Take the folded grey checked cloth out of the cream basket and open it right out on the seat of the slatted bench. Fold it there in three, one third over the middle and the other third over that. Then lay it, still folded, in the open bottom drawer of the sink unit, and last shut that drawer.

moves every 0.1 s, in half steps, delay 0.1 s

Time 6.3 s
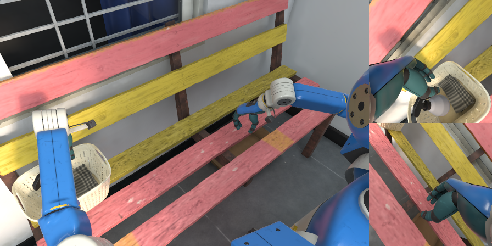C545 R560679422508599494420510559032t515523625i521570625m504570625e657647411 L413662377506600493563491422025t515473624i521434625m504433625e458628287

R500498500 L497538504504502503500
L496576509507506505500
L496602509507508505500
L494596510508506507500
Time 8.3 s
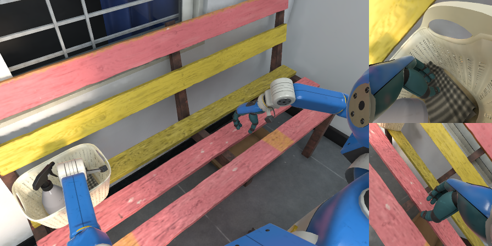C545 R560680422508599494420510559032t515523625i521570625m504570625e657647411 L409709381500600500558500419025t515473624i521434625m504433625e464650289

L502508499
L499508498
L499508498
L499508498
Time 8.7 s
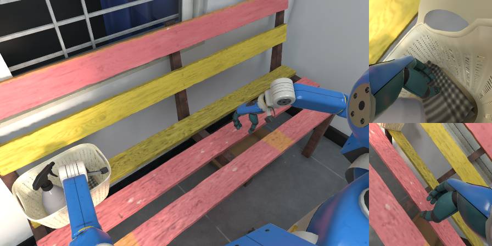C545 R560680422508599494420510559032t515523625i521570625m504570625e657647411 L409712381500600500558500419025t515473624i521434625m504433625e464651290

L502496499
L501496497i500499501
Lm500499501
hold
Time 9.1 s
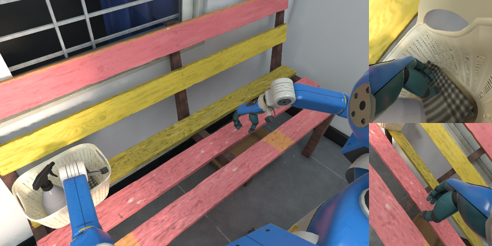C545 R560680422508599494420510559032t515523625i521570625m504570625e657647411 L409712381500600500558500419025t515473625i521434625m504433625e464651290

hold
hold
L500500500t500494500i500506500m500506500
L502502499
Li500507500m500506500
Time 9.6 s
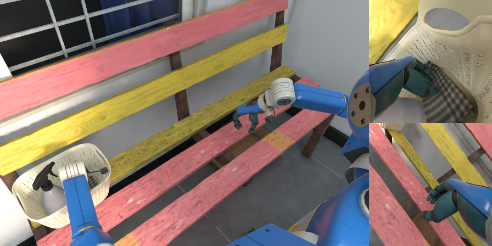C545 R560679422508599494420510559032t515523625i521570625m504570625e657647411 L409712381500600500558500419023t515472625i521435626m504434626e464651290

Lt500495500i500507500m500506500
Lt500495500i500507500m500506500
Lt500495499i500508499m500506499
Lt500494500i500508499m500506500
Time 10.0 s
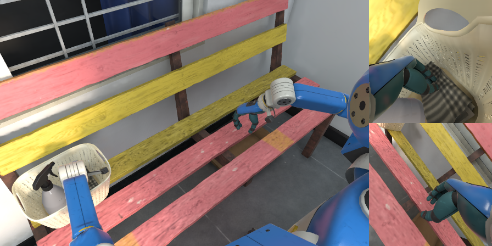C545 R560679422508599494420510559032t515523625i521570625m504570625e657647411 L409712381500600501558501419009t515466625i521443626m504442626e464651290

Li500507499m500506500
Lt500495500i500507499m500506500
Lt500492499m500507499
Lt500492498m500503498
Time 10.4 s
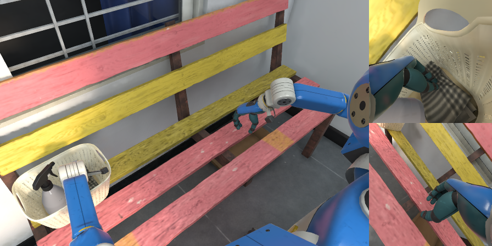C545 R560679422508599494420510559032t515523625i521570625m504570625e657647411 L409712381500600501558501419001t515464626i521449626m504447627e464651290

L501502497t501488496i499506498m500504497
Lt501485495i499508497m500504497
hold
hold
L501482497
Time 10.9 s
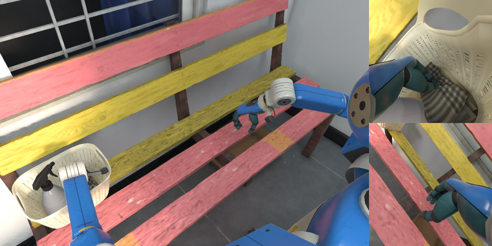C545 R560680422508599494420510559032t515523625i521570625m504570625e657647411 L409712381500600500558500419000t515463625i522450626m504451624e464651290

L503462496
L504448498
L504446500
L504448498
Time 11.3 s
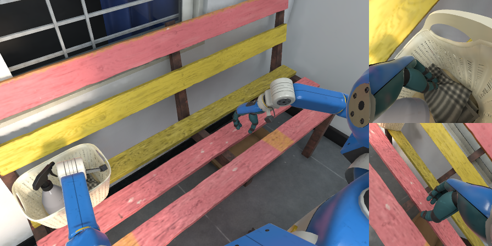C545 R560680422508599494420510559032t515523625i521570625m504570625e657647411 L410706381500600500558500419000t515462625i522450626m504451624e463649288

L504450498
L503450496
L504452498
L504468498
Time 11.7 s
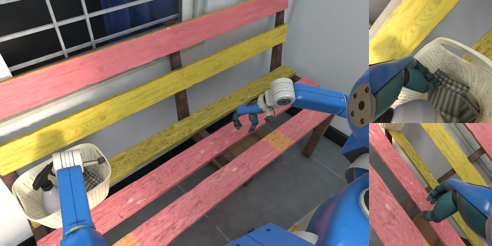C545 R560680422508599494420510559032t515523625i521570625m504570625e657647411 L410696380500600500558500419000t515462625i522450626m504451624e461645286

hold
hold
hold
hold
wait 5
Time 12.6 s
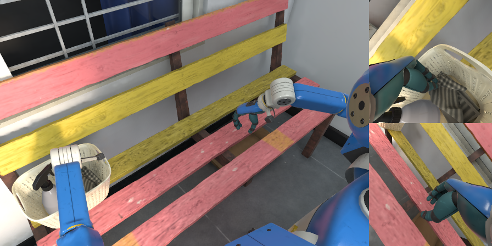C545 R560680422508599494420510559032t515523625i521570625m504570625e657647411 L410693380500600500558500419000t515462625i522450626m504451624e461643286

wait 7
R499500498503488505500 L509460495
R499504498503474510500 L514424493
R501504497505468513500 L518402491
R502504499505468513500 L520406492e489460488
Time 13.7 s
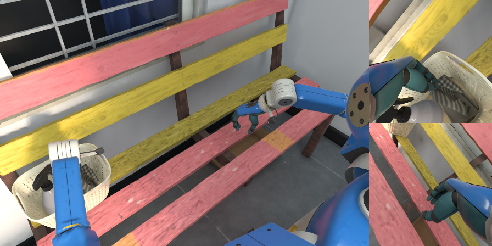C545 R559680422505600496413506549032t515523625i521570625m504570625e660647410 L412683379500600500558500419000t515462625i522450626m504451624e460641284

R500506500505468513500 L520406492e489458492
R499506498502470512500 L519406492e491456496
R499506498502470512500 L518406491
R500504500505468513500 L516406492
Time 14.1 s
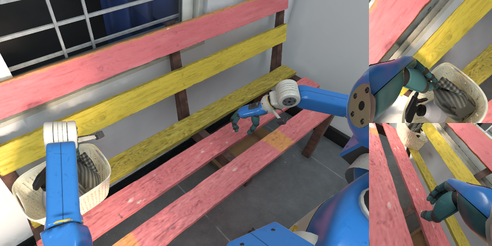C545 R559682422496600499404497528032t515523625i521570625m504570625e665647407 L416664378500600500558500419000t515462625i522450626m504451624e458632281

R500506500505468513500 L516406492
R500506500504468512500 L516408492
R499506498504468512500 L514406493
R497504499504470512500 L514406493
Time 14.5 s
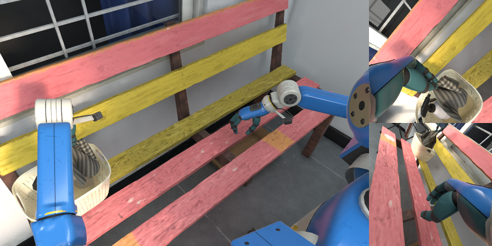C545 R558683422488599500401488508032t515523625i521570625m504570625e668648405 L419648377500600500558500419000t514462625i522450626m504451624e457624281

R499502498503482510500 L514404493
L514406493
R502498499 L514406493
L514408493
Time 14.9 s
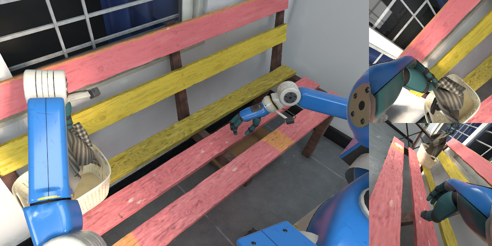C545 R558684422482598499402482494032t515523625i521570625m504570625e669650403 L422626375500600500558500419000t514462625i522450626m504451624e457616283

L520416494
L528426497498502501500
L535446502500514500500
L541466505500526500500e504484507
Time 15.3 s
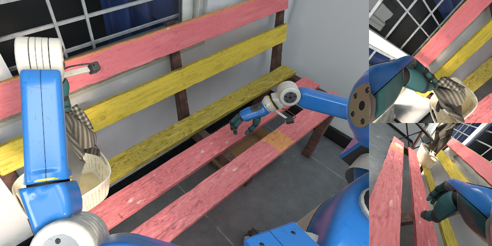C545 R558684422482598499402482494032t515523625i521570625m504570625e668650404 L427610375500600500557500418000t514462625i522450626m504451624e458608287

L547486507500534500500
L551492507500536500500
L557498509500538500500
L559500510500538500500
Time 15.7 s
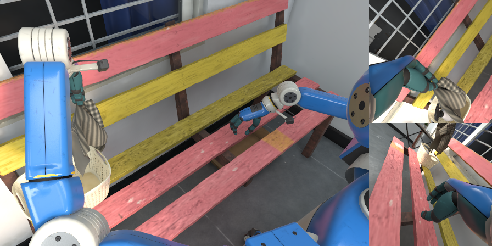C545 R558684422482598499402482494032t515523625i521570625m504570625e668650404 L435608377500600500538500408000t514462625i522450626m504451624e458606288

L560502511500536500500
L559502510499536498500
L557500510499536498500
L559500510500538500500
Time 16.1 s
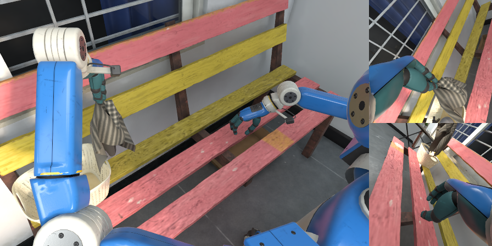C545 R558684422482598499402482494032t515523625i521570625m504570625e668650404 L449608380500600500509500400000t514462625i522450626m504451624e459608290

L559500510500538500500
L559502510499538498500
L556504511499536498500
L553508511502536499500
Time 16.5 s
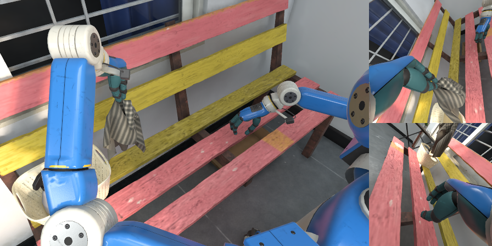C545 R558684422482598499402482494032t515523625i521570625m504570625e668650404 L459609382500600499485499401000t514462625i522450626m504451624e459610295

L546516510502536499500
L542524507500536500500
L536532508500532500500
L529540507499532498500
